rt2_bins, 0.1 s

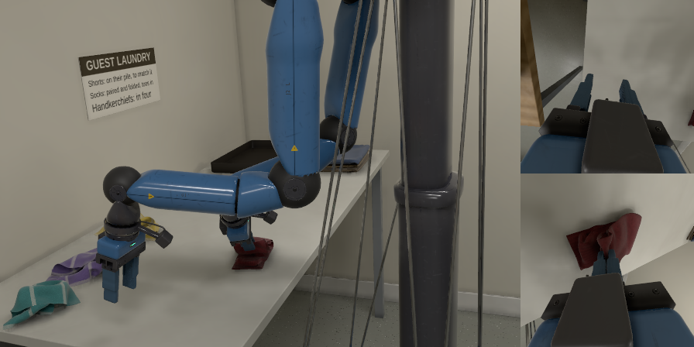R 337 -36 55, 12 -59 -80, 33 -74 59, 6. L 421 351 107, 21 1 -98, 6 -100 0, 50. Base. Camera -318 1105 601, 45 -85 -27, -89 -45 -8

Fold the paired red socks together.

0 129 123 133 127 126 125 236 128 128 128 128 128 128 119 128 128 128
